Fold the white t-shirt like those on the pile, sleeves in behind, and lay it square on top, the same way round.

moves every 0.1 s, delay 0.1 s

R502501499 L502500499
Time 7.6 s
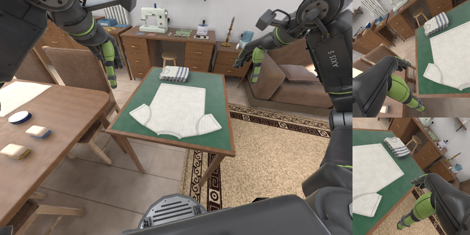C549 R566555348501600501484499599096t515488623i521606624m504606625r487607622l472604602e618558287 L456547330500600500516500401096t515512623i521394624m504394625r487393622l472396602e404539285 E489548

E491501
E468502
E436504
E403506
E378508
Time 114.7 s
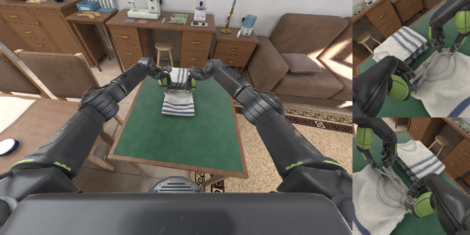C556 R525629386481597484465508593023t515528624i521566625m504566625r487566622l472567610e575577301 L491629389518597483460491409023t515472624i521434625m504434625r487435622l472433610e444574306 E500555

R503494506504500501500 L498494507505500500500r500499500
R504490505505500500500 L497490504505500500500
R506487502505500500500i500499500 L496486501505500500500
R508484496505500500500e509493500 L495483497504500500500e470498496
R510482491505501500500e516493498 L493481492504500500500
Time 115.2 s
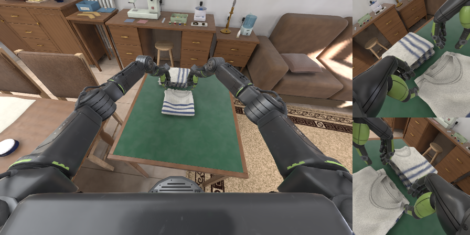C556 R527624390481598493465500594026t515526624i521568625m504567625r487568622l473569610e578577300 L489624393519598492460500408026t515474624i521433625m504433625r487432622l472430610e441574306 E500555

R512480486504501500500e520495495 L491479485504500500500
R512481481504500501500e521497493 L490481479504500500500
R512486479504499501500 L491486477504500500500
R510488479504499500500 L493488479504500500500
R508494483503500500500 L496494483503500500500
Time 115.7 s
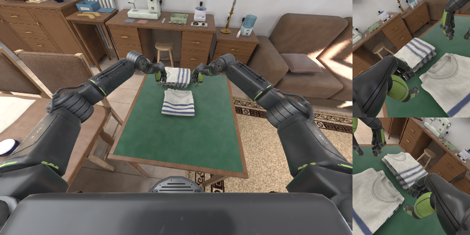C556 R532614383481598502465492593026t515526624i521567625m504567625r487568622l473569610e594576294 L483614386519598500461508408026t515474624i521433625m504433625r487432622l472430610e423572303 E500555

R505497489502500501500 L498496488502500500500
R503500495 L500500493
R502501498500500500500
hold
hold
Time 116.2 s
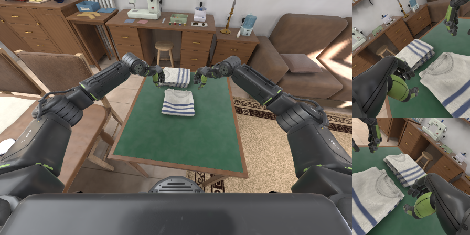C556 R534612378481598505465488593026t515526624i521567625m504567625r487568622l473569610e600576290 L481612381519598504461511409026t515474624i521433625m504433625r487432622l472430610e416573300 E500555

R500502498501496500500t500494500i500506500m500506500r500506500l500507500 L502501498501504500500t500506500i500493500m500493500r500493500l500493500
R500504497502492501500t500493500i500508500m500507500r500507500l500508500 L503503496502508500500t500507500
R500506496503490501500 L503505496503511500500i500494500m500494500r500494500
R498506495503489500500 L503506495504513499500
R497507494503487500500 L503507494504514499500
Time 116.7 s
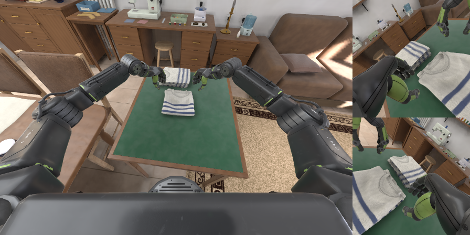C556 R534613377480598506456486589039t515520624i521574625m504574625r487574622l473577610e601577290 L482613380520598504451514414039t515480624i521426625m504426625r487426622l472424610e416574299 E500555

R497507494504486501500 L503508493504515500500
R498508493504485501500 L503507493504517500500
R498508492504484501500 L504508492504518499500
R497509492504483501500 L504508491504518499500
R497509493504483501500 L504508492504518499500
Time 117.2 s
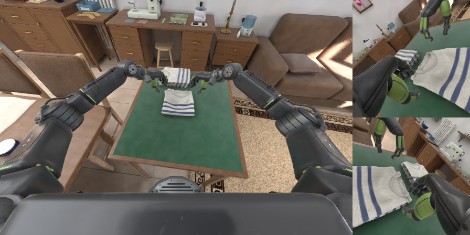C556 R531617374478597507434480573040t515519624i521575625m504574625r487575622l473577610e601581288 L483617377523597505428521433040t515481624i521426625m504425625r487425622l472424610e415578298 E500555

R497509493505483501500 L504508493504518499500
R497508493505483501500 L504508492504518500500
R497508493504484501500 L503507492505518500500
R497508494504485500500 L504507493504517499500
R498507495503487500500 L503507494503514499500
